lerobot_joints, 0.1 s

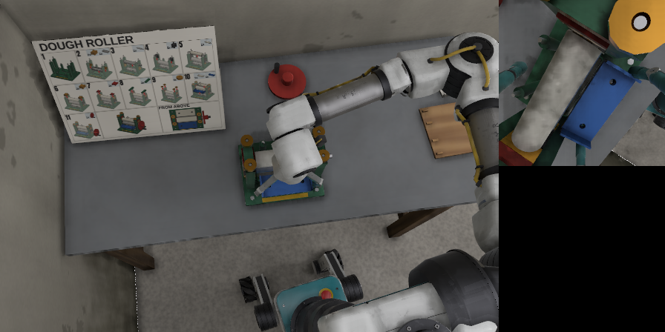R joints 86 21 -98 113 -109 87 103, 400 25 80, 19 -5 -98, -97 14 -19, 151, tips 0 -91 199, 68 39 199, -68 37 198. Torso joints 376. Base. Camera 93 207 1179, 30 -9 -95, -29 -96 0
{"j1.pos": 85.9, "j2.pos": 20.7, "j3.pos": -97.7, "j4.pos": 113.3, "j5.pos": -109.3, "j6.pos": 86.7, "j7.pos": 102.7, "grip.pos": 86, "thumb_x.pos": 0.0, "thumb_y.pos": -90.6, "thumb_z.pos": 199.2, "index_x.pos": 67.6, "index_y.pos": 39.3, "index_z.pos": 198.9, "middle_x.pos": -67.8, "middle_y.pos": 36.9, "middle_z.pos": 198.2, "t1.pos": 376.4, "forward.pos": 0.0, "left.pos": 0.0, "turn_left.pos": 0.0}

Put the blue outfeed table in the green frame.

{"j1.pos": 85.4, "j2.pos": 20.4, "j3.pos": -98.1, "j4.pos": 112.7, "j5.pos": -109.9, "j6.pos": 86.3, "j7.pos": 102.6, "grip.pos": 78, "thumb_x.pos": 0.0, "thumb_y.pos": -90.4, "thumb_z.pos": 199.2, "index_x.pos": 46.2, "index_y.pos": 35.9, "index_z.pos": 200.9, "middle_x.pos": -44.8, "middle_y.pos": 33.7, "middle_z.pos": 199.9, "t1.pos": 376.4, "forward.pos": -0.1, "left.pos": 0.1, "turn_left.pos": 0.0}
